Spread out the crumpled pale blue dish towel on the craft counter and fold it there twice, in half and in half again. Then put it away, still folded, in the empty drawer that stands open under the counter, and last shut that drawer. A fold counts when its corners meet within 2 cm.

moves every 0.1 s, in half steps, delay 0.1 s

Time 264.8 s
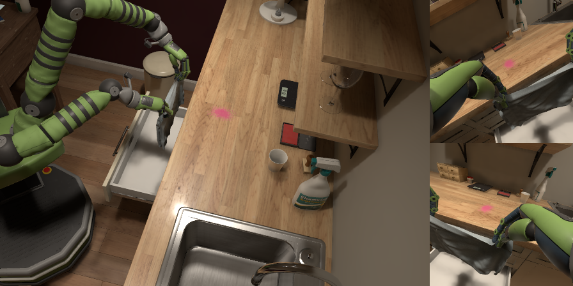C552 R476788501527591533596479479000t512536646i526542644m507551645e362761429 L490788553511597481408518534001t513472647i522457644m510456645e402688521

R501558496e501560506 L498556502e506562499
R501560494e501560504 L500556502e506562499
R501558494e499560504 L500556500e506562499
R499558494e499560504 L500556500e506562499
R499560494e499562504 L500558500e506562499
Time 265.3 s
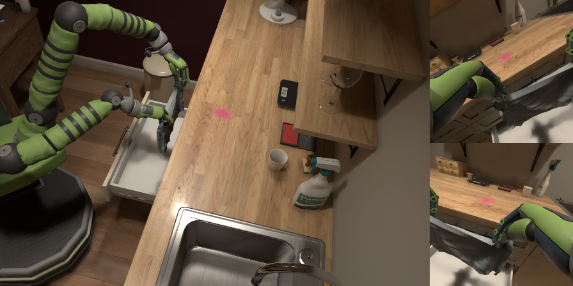C552 R476800501527591533596479479000t512536646i526542644m507551645e362772429 L490799554512597481408518534001t513472647i522457644m510456645e402700521

R499558496e499562504 L498556500e506562499
R499562496e501562504 L498558502e506562499
R499560496e499560504 L498556500e506562499
R499560496e499560504 L500556500e506562499
R499560494e500562502 L500558500e506562499
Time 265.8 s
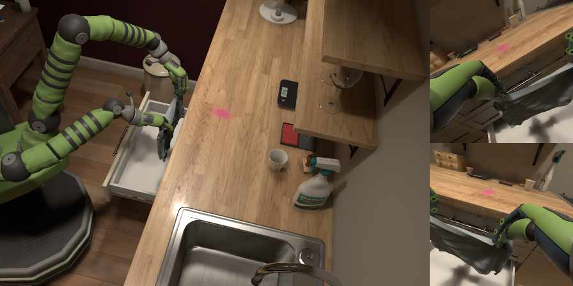C552 R476812501527591533596479479000t512536646i526542644m507551645e362784429 L490811554512597481408518534001t513472647i522457644m510456645e402712521

R499560494e499562504 L500558500e506562499
R499560494e499562504 L500558502e506562499
R501560496e499562504 L500556502e506562499
R501558496e499560504 L500554502e506560499
R501556496e499558504 L498554500e504558499
